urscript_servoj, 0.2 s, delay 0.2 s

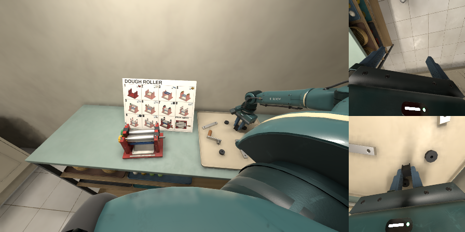R joints 56 92 -89 81 -83 58 -96, 304 -615 34, 0 0 -100, 99 -12 0, 22. L joints 97 102 -84 129 -83 101 -123, 275 419 253, 0 0 -100, -50 87 0, 110. Torso joints 449. Base. Head -31 43. Camera 100 -43 562, 62 -38 -69, -52 -86 0
servoj([0.9842, 1.6011, -1.5519, 1.4127, -1.4518, 1.0146, -1.6682]) # right
rq_move(203) # right
servoj([1.6990, 1.7861, -1.4678, 2.2488, -1.4476, 1.7614, -2.1433]) # left
rq_move(0) # left
set_torso([0.449])
set_base([0.000, 0.000, 0.0000])
set_head([-0.5422, 0.7553])

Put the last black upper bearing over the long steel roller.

servoj([1.0701, 1.6847, -1.4721, 1.5224, -1.4920, 1.1749, -1.6383]) # right
rq_move(254) # right
servoj([1.7062, 1.7819, -1.4571, 2.2447, -1.4375, 1.7764, -2.1414]) # left
set_torso([0.445])
set_base([0.000, 0.000, 0.0002])
